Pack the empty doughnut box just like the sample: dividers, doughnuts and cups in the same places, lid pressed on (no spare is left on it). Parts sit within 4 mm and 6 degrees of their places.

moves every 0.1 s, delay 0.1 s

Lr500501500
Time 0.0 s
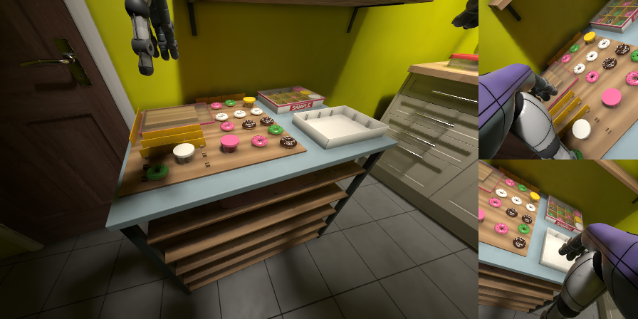C541 R564497297500600500493500600096t515488623i521606624m504606625r487607622e613504254 L467509319500600500507500400096t515512623i521394624m504394625r487393622e410504279

R501501500 L498501501500499500500
R503503501499501501500 L494502502500498500500e495498496
R506505502497501503500t500503501i500498501m500499500r500498500 L487504503501495499500t500497501i500502501m500501500r500502500e488497491
R509508502496502505500t500512503i500494502m500496501r500495500e504510499 L479506504501491499500t500488503i500507502m500504500r500504500e482497486
R512511503495502506500t500504501i500496501m500495500 L472508505501488499500t500496501i500504501m500505500r500504500e479496482
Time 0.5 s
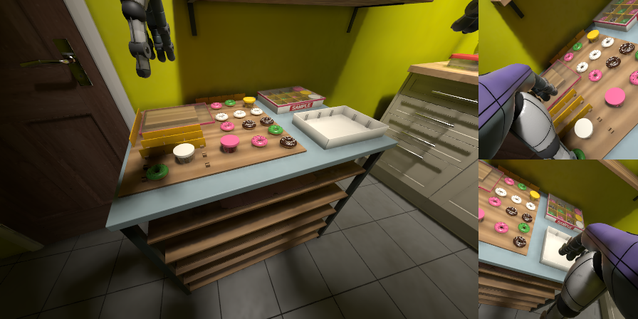C541 R566499298497600497494502600096t515490624i521604625m504606625r487605622e614507253 L463511320501600501512501401096t515510624i521396625m504394625r488395622e405504276

R515513504493503507500t500514503i500492502m500494500r500495500 L466510505501487499500t500490502i500506501m500505500r500505500e476498479
R516514504492503507500t500499499i500501499m500499499r500498500 L463511504502486498500t500481502i500511502m500507500
R515515503493503507500t500499499i500502499m500497500r500497500 L462512505502485498500t500501500i500501500m500501500r500503500
R515515504493503507500t500497498i500505498m500496500r500496500 L463512506501485499500t500493500i500504500m500503500r500503500
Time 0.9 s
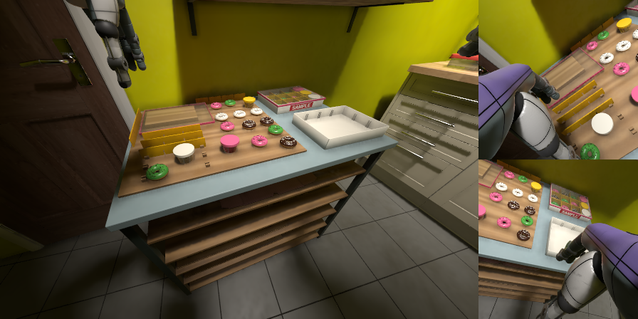C541 R572505299487598488498512599084t515499626i521595627m504600625r488600622e617512250 L449515322503600503532502405075t515494627i521406627m504402625r488401622e396505268

R516514503493503508500t500501499i500503498m500495500r500496500 L464512506501486499500t500510497i500496498m500503500
R516515503493503508500t500504500i500498498m500495500r500495500 L463512506501485499500t500505498i500500499m500505500r500504500e484508485
R515515504493503507500t500509501i500503499m500497500r500498500 L463512506501485499500t500504498i500501499m500504500r500504500
R515515505493503507500t501522501i500494501m500494500r500498500 L463511506502486498500t500498500i500504500m500505500r500505500
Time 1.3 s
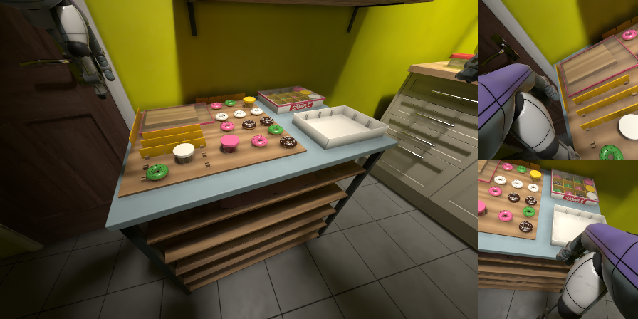C541 R578511300475594478500522597079t515500624i521594627m504595625r488595622e619517247 L433520325504600505552503415081t515501625i521405626m504406625r488405622e389509262

R516516505493503507500t500503500i500502499m500496500r500496500 L463512507502485498500t500496500i500505500m500504500r500504500
R515515503493503507500t500498499i500496499m500495500r500495500 L464512506501485499500t500495500i500505500m500505500r500505500
R516514503493503507500t499494499i500497498m500497500r500495500 L464511505501486499500i500504500
R516514503493503507500t500501499i500493499m500495500r500495500 L462511506501486499500t500496500i500505500m500505500r500505500
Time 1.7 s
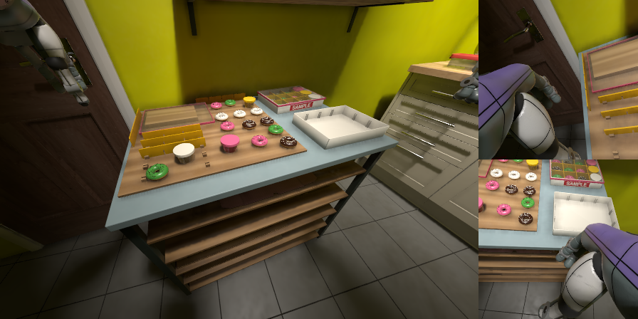C541 R584517301464588470501533594069t515507625i521592626m504589625r488590622e620520244 L417524328505600508569503428070t515496625i521411625m504411625r488411621e385514258

R515514503493503507500t500507500i500499500m500497500 L464511506502486499500t500496500e493504490
R516515504493504507500t501521498i500493500m500493499r500496500 L464513507502485499500t500496500i500505500m500505500r500505500
R516515504493504508500t500503500i500496500m500496500r500496500 L464513507502485499500t500496500i500504500
R515515503493503508500t500499500m500495500r500495500 L464513507501485499500t500496500i500505500m500505500r500505500
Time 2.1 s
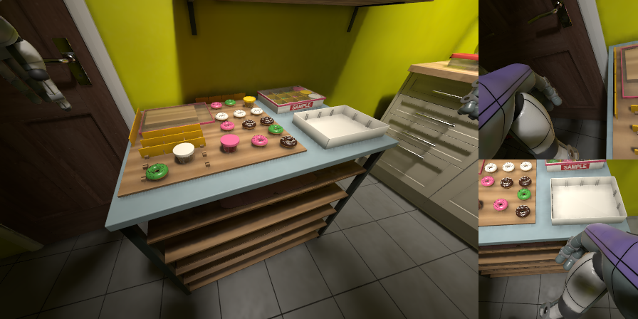C541 R590522302453580463502543590049t516519624i521585626m504583625r488585622e621522242 L402529330505599512583502444061t515492625i521417625m504416625r488416622e382516254

R515516503493503507500i500496500r500495500 L463512506501485499500t500496500
R516515503493503507500t500501500m500496500r500495500 L463512506502485499500t500496500i500504500m500505500r500505500
R516515504493503507500i500495500m500496500r500496500 L463512506502485499500t500496500i500504500
R514514503494503507500t500504500i500495500m500496500r500496500 L466512506502486499500t500496500i500504500m500504500r500504500
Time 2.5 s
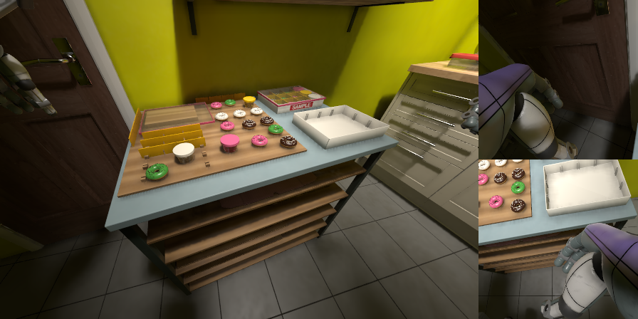C541 R597528303442570458500552585049t515515624i521580626m504578625r488579622e621524242 L386535333504599514593501464051t515487625i521422625m504422625r488421622e381519253

R512513503495502506500t500502500i500498500m500499500r500497500 L471511506502488499500t500496500i500503500m500503500r500503500e500501500
R510510502496502504500t501514498i500492499m500496499 L478509504501491499500t500496500i500502500
R506507501497501503500t500501500i500497500m500499500 L486504503501494500500t500490498i500506499m500503499
R503504500t500508499i500494499m500497500 L493503502t501483497i500511498m500506499
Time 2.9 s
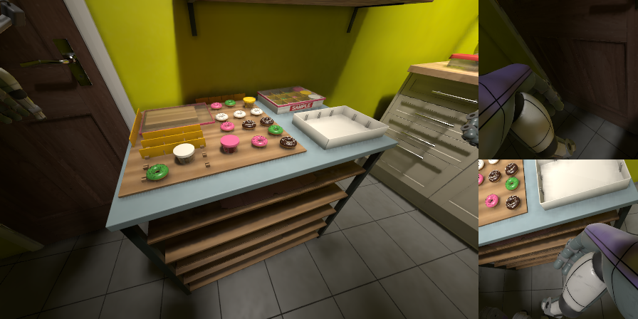C541 R601534305436562455498558581035t516524624i521574625m504574625r488575622e621525242 L375539336504599517598500479042t515482624i521425625m504425625r488425622e381520254

Rt499495501i500501500m500500501 L498500501500499500500t500498500i500501500m500501500
R500500500 Lt500506502i500495501m500498501
Rm500501500 Lt499509502
hold
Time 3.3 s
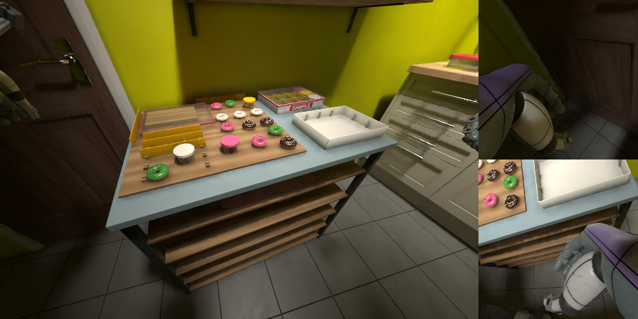C541 R601534305435561454498559581038t515521624i521573625m504574625r488575622e621525242 L374539336504598517598500481036t515478624i521427625m504427625r488425622e381520254

Rt500499500 B501499500
B502497501
B504493503
B506489505
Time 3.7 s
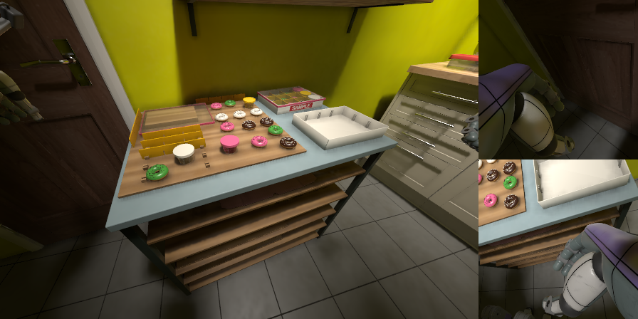C541 R601534305435561454498559581039t515520624i521574625m504574625r488575622e622525243 L374540336504598517598500481040t515480625i521426625m504426626r488425622e382520254

B509486506
B511483506
B513480508
B515476509
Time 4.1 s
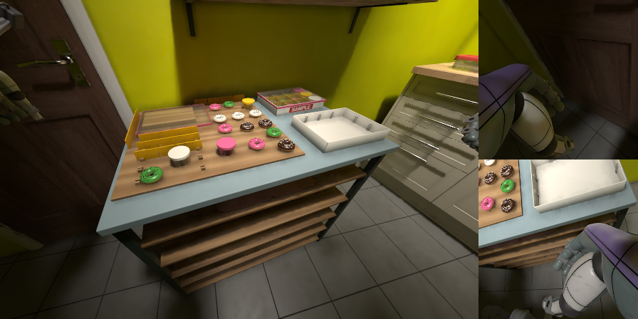C541 R601534305435561454498559581039t515520624i521574625m504574625r488575622e622525243 L374540336504598517598500481040t515480625i521426625m504426626r488425622e382520255

B516473511
B518471511
B519470512
B521467513
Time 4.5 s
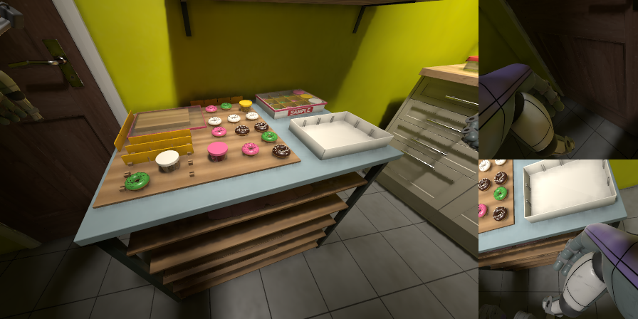C541 R601534305435561454498559581039t515520624i521574625m504574625r488575622e623525244 L374539336504598517598500481040t515480625i521426625m504426626r488425622e383520255

R501501501 B522466514
B523464515
B524463515
B524462515
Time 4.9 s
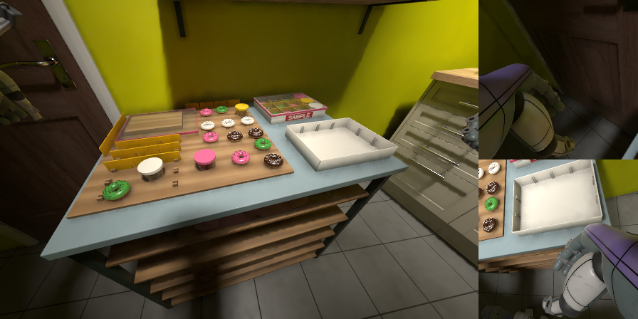C541 R602534305435561454498559581039t515520624i521574625m504574625r488575622e623525244 L374539336503598517598500481040t515480625i521426625m504426626r488425622e383520255

B525461516
B525460516
B525461516
B525460516
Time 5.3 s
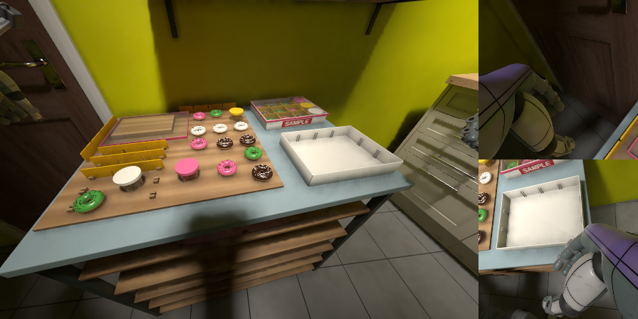C541 R602534305435561454498559581039t515520624i521574625m504574625r488575622e623525244 L374539336503598517598500481040t515480625i521426625m504426626r488425622e383520255

B525461516
B524462515
B523464514
B522465514
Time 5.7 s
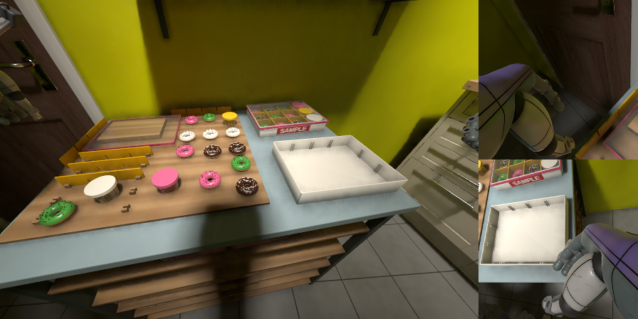C541 R601534305435561454498559581039t515520624i521574625m504574625r488575622e622525244 L374539336503599517598500481040t515480625i521426625m504426626r488425622e383520255

B521467513
B520468513
B518471511
B516473511
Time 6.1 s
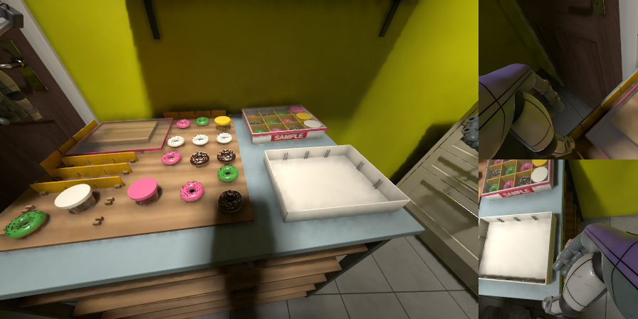C541 R601534305435561454498559581039t515520624i521574625m504574625r488575622e622525244 L374539336503599517598500481040t515480625i521426625m504426626r488425622e382520254

B515476510
B513480508
B511482507
B509485506
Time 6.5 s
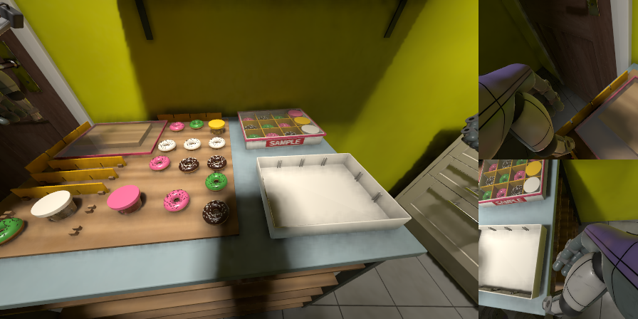C541 R601534305435561454498559581039t515520624i521574625m504574625r488575622e622525243 L374539336503599517598500481040t515480625i521426625m504426626r488425622e382520254

L500500499 B507489505
B505492503
hold
hold
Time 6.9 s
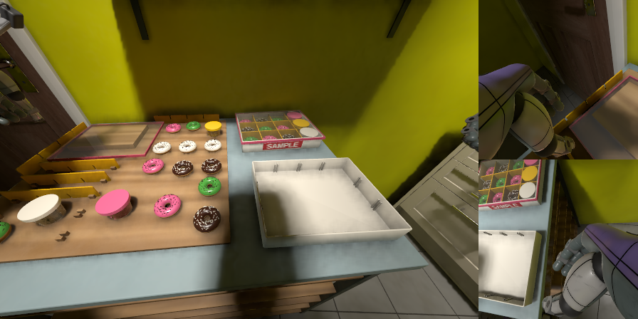C541 R602534305435561454498559581039t515520624i521574625m504574625r488575622e621525242 L374540336503599517598500481040t515480625i521426625m504426626r488425622e381520254

hold
hold
hold
hold
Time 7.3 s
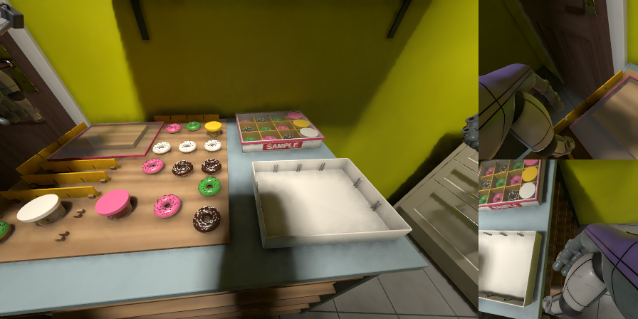C541 R602534305435561454498559581039t515520624i521574625m504574625r488575622e621525242 L374540336503598517598500481040t515480625i521426625m504426626r488425622e381520254

hold
L497503501500499500500i500501500r500501500
L493506504500498500500t500498500m500501500r500503500
L488512507501496500500i500502500m500502500
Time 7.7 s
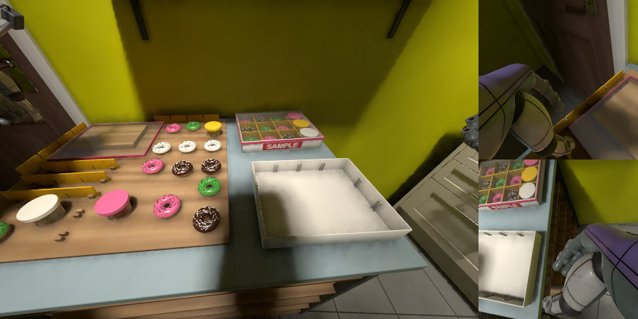C541 R602534305435561454498559581039t515520624i521574625m504574625r488575622e621525242 L372541337503599517598500482039t515480625i521426625m504426626r488426622e381521254

L485517510501494500500t500496500i500503500m500503500
L481522512501492500500t500495499m500501500r500502500
L479525514501491500500t501487497i500507499m500504499r500504500
L477525514502491500500t500499500i500501500m500501500
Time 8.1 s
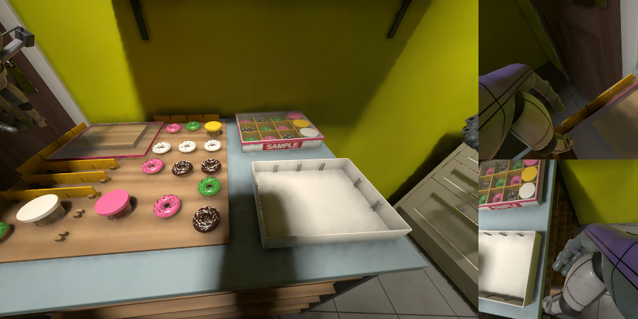C541 R602534305435561454498559581039t515520624i521574625m504574625r488575622e621525242 L365549341502598518600500493029t515473624i521431625m504429625r488429622e383523258

L477525514502491501500t501491498i500506499m500504499r500504500
L479523513501492501500t499503501i500501500m500502500r500502500
L482521511501493500500t500499500m500501500r500502500
L487515508501495500500t501490497i500506498m500503499
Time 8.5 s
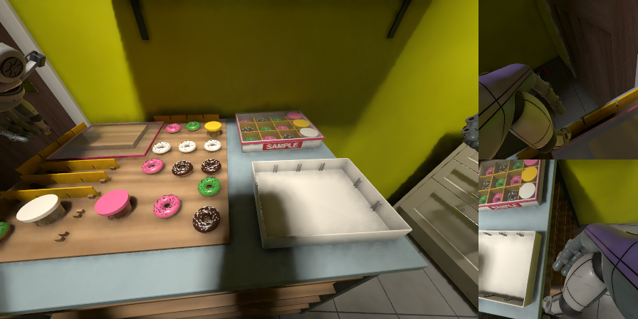C541 R602534305435561454498559581039t515520624i521574625m504574625r488575622e621525242 L356559347500598520600499505023t515471624i521434625m504432625r488433622e387527264

L493508505501497501500t500502500i500499500m499500500
L497504502501498501500t500493498i500504499m500503499
L499501501t499507502i500497501m500500501
Lt500499500i500500501
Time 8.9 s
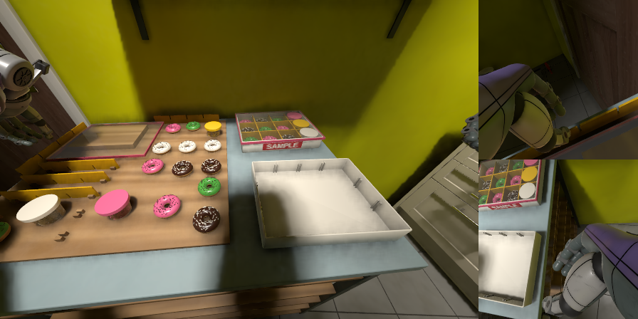C541 R602534305435561454498559581039t515520624i521574625m504574625r488575622e621525242 L354562348498598521600500508015t516466622i521437624m504434624r488434622e388527266

Lt501490497i500505499m500503499
Lt500502501i500499500m500501500r500501500
L500501500t500500501i500501500m500501500
L500503501t499507503i500498501m500500501r500502500
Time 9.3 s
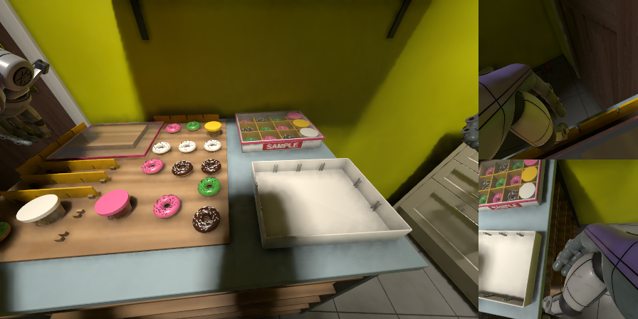C541 R602534305435561454498559581039t515520624i521574625m504574625r488575622e621525242 L354562348498598521600500508015t516466623i521437625m504435625r488434621e388527266

L501505501t500501500r500502500
L501505501t500502501i500498501r500501500
L500505501t500500501i500499500r500502500
L500505501t501491498i500505499m500503499
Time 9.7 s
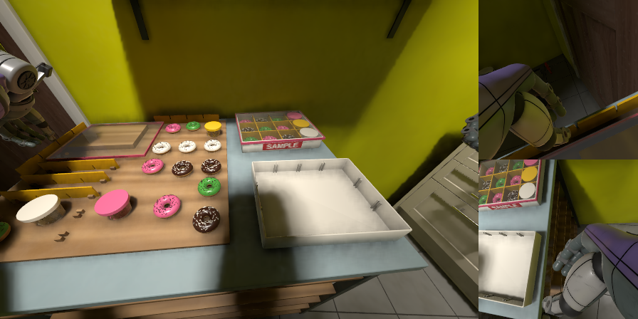C541 R602534305435561454498559581039t515520624i521574625m504574625r488575622e621525242 L354564349498598521600500508018t515468624i521436625m504435625r488436621e389528266

L501506501t500499500i500502500m500502500
L501507500t500496499i500502500m500501500
L500507500t499505501i500499501m500501501
L499506500i500501500
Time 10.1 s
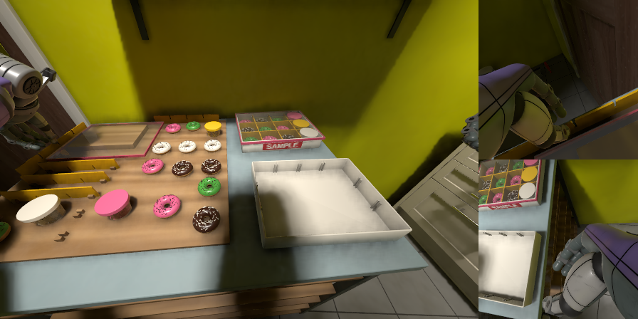C541 R602534305435561454498559581039t515520624i521574625m504574625r488575622e621525242 L354567349498598521600500508011t515464624i521438625m504437625r488438621e388529266

L500505500m500501500e499498499
L500505499
L500503499
hold
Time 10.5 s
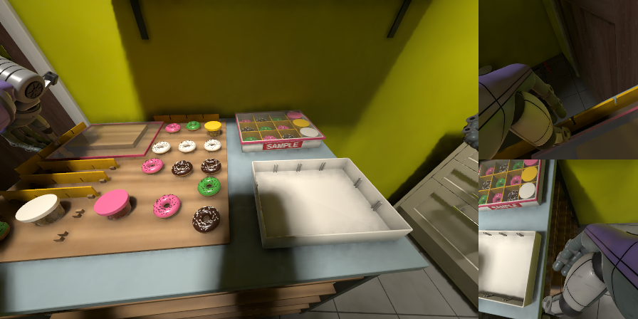C541 R602534305435561454498559581039t515520624i521574625m504574625r488575622e621525242 L354568349498598521600500508014t515467624i521439625m504438625r488438621e388529265

L500501500
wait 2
L500501500t500498500i500502500m500503500r500502500
L500502501t500496499m500501500r500505500
Lt501490497i500505499m500503499
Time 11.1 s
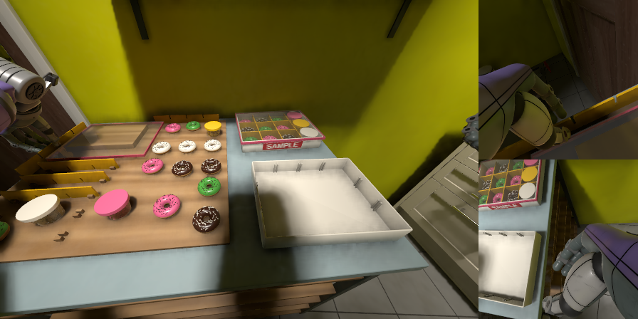C541 R602534305435561454498559581039t515520624i521574625m504574625r488575622e621525242 L354568349498598521600500508012t515467624i521440625m504440625r488440622e388529265

L499503500t502483494i500509497m500504498
Lt502483494i499509497m500505498
L500500500i499507497r500503500
Li499508497m500503499
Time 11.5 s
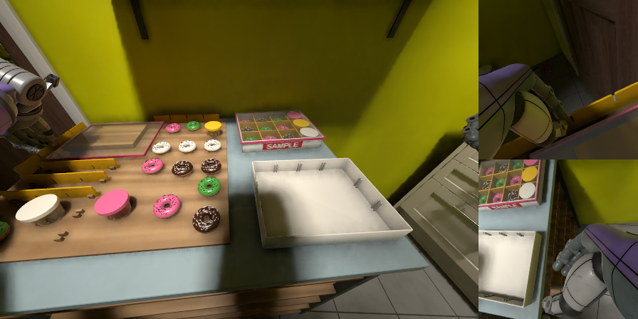C541 R602534305435561454498559581039t515520624i521574625m504574625r488575622e621525242 L354569349498598521600500508000t516457621i520444624m504443624r488443622e388529265

Li500509496r500503500
Lm500504499r500503499
Lt501489496i500510497
hold
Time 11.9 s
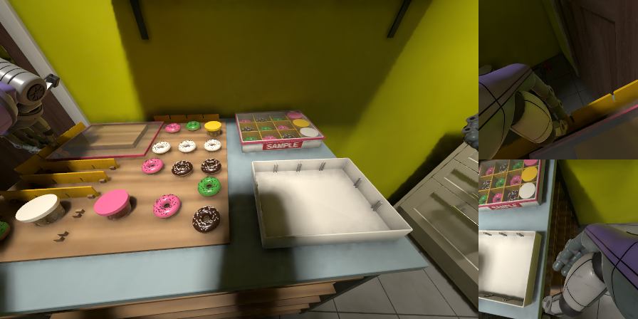C541 R602534305435561454498559581039t515520624i521574625m504574625r488575622e621525242 L354569349498598521600500508000t516457622i521444624m504444624r488445622e388529265

hold
Lt501487495i499510496
hold
hold
L500496500
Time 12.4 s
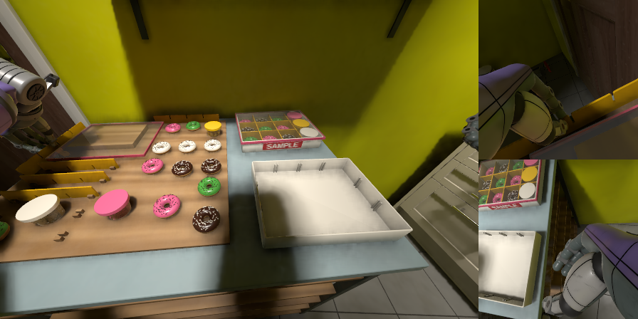C541 R602534305435561454498559581039t515520624i521574625m504574625r488575622e621525242 L354569349498598521600500508000t516457622i520444625m504444624r488445622e388529265

L500490500
L502481499500501501500
L506475497500502503500
L516473491499504508500
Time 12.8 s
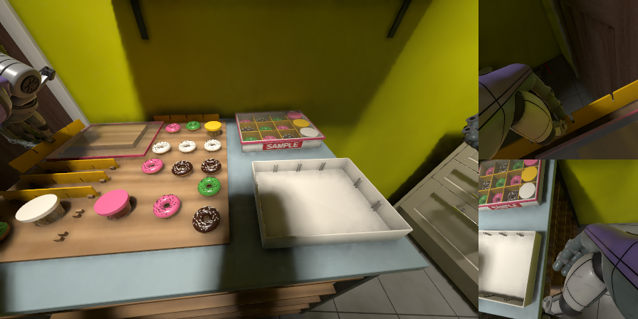C541 R602534305435561454498559581039t515520624i521574625m504574625r488575622e621525242 L355562348497598521600502506000t516457622i520444625m504444624r488445621e388527265

L526476485499506512500
L533481483499509511500
L536487483500512507500
L536495485500513503500e489498482
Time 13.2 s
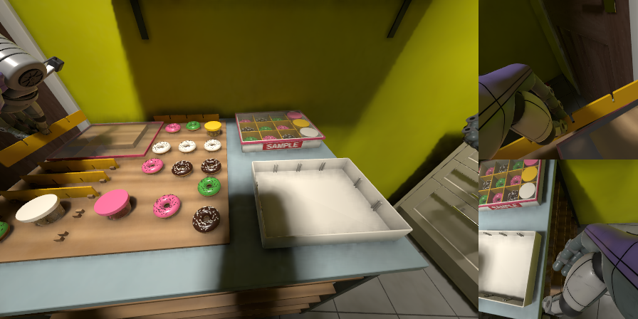C541 R602534305435561454498559581039t515520624i521574625m504574625r488575622e621525242 L367553342485596522598517494000t516457622i520444625m504444624r488445621e382526257

L538499485499514501500
L539500486499514500500
L540499487499514499500t500487495i500511495m501504498
L540500486499514499500
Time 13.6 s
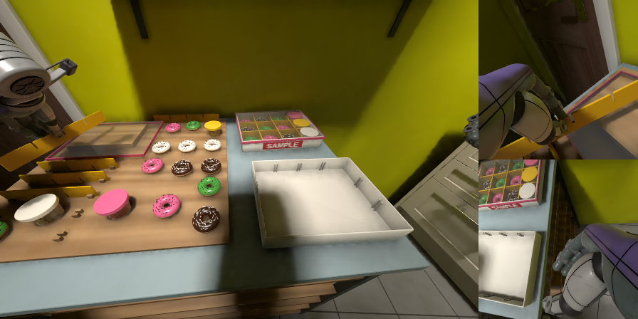C541 R602534304435561454498559581039t515520624i521574625m504574625r488575622e621525242 L384552336488596525595518474000t516457622i520444625m504444624r488445621e379526252

L538501486499514499500
L539501486499514499500e497497493
L539500485500514499500
L540499485500514499500
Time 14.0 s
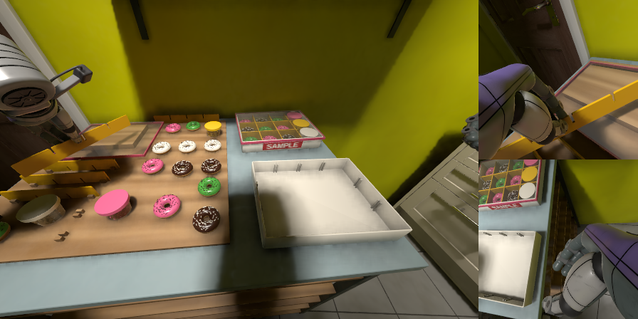C541 R601535305435561454498559581039t515520624i521574625m504574625r488575622e621525242 L400553330494596527588518455000t516457622i521444624m505444624r488445621e378526249

L540499486499514500500
L540498488499514500500
L540499488499514499500
L540499488500513499500e504496508
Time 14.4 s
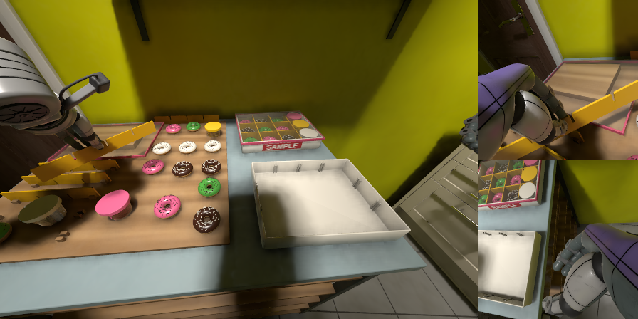C541 R602535305435561454498559581039t515520624i521574625m504574625r488575622e621525242 L418553325499596527577518438000t516457622i521444624m505444624r488445621e379527251

L540499489500513500500
L540499491500514500500
L541500491499514499500
L541501492499512499500e511495518
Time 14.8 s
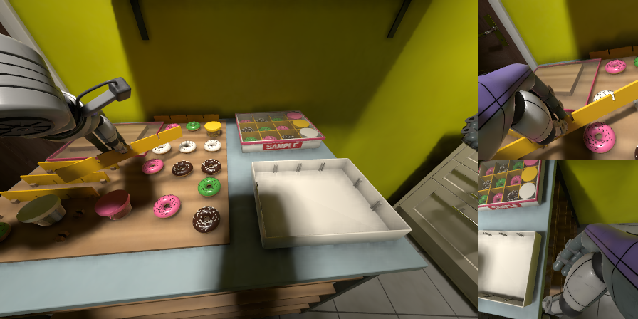C541 R602534305435561454498559581039t515520624i521574625m504574625r488575622e621525242 L435552320504596526563518424000t516457622i521444624m505444624r488445621e382525256

L541501494500510500500
L541501495500509500500
L542501494500509499500
L542501494500509499500e522495525
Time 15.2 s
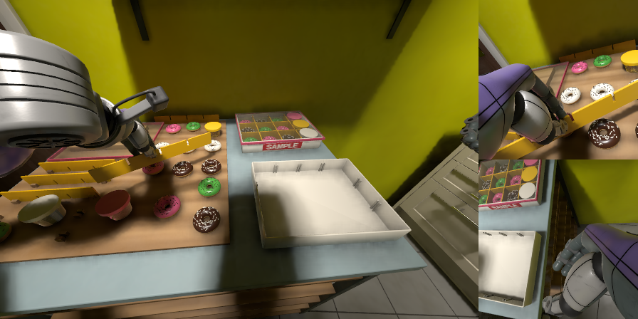C541 R602535305435561454498559581039t515520624i521574625m504574625r488575622e621525242 L453553318508596525552518416000t516457622i521444624m505444624r488445621e389524267

L541501495500509500500e523488523
L541501497500508500500e524485522
L541501498500508500500
L542500499500509500500e530493522
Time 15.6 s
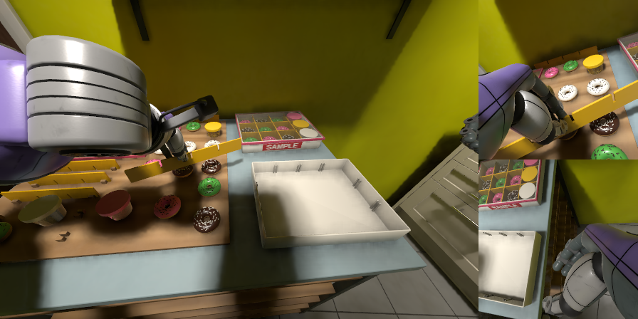C541 R601535305435561454498559581039t515520624i521574625m504574625r488575622e621525242 L471554316511596524541518411000t516457622i521444624m505444624r488445621e400520277

L543500499499509500500e531488520
L543500498500509499500e532483517
L542501498500508499500
L541501497500508500500e532494515
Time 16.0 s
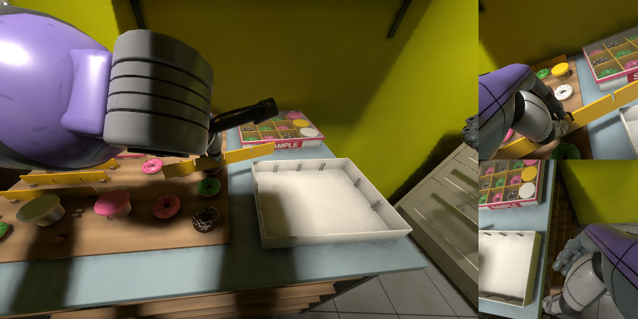C541 R602534305435561454498559581039t515520624i521574625m504574625r488575622e621525242 L489553315514596522530517406000t516457622i521444624m505444624r488445621e414513284

L542501497500509500500
L542500499500509499500
L542501500500508499500e533498510
L543501499500508500500
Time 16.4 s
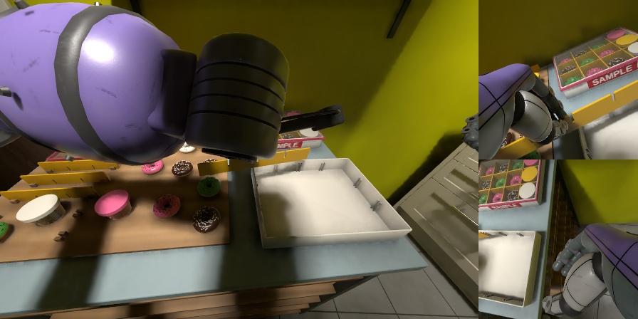C541 R602534305435561454498559581039t515520624i521574625m504574625r488575622e621525242 L507554315517597520518517403000t516457622i521444624m505444624r488445621e428513290

L543500498501509500500
L542502497501509499500
L539505498500507499500e531501504
L535508498500505500500
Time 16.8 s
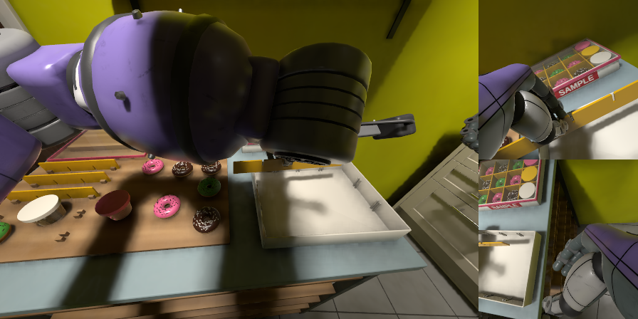C541 R602535305435561454498559581039t515520624i521574625m504574625r488575622e621525242 L525555314519596518506517402000t516457622i521444624m505444624r488445621e442513293

L529510498500504500500
L519509499
L511507500500501499500
L505504500
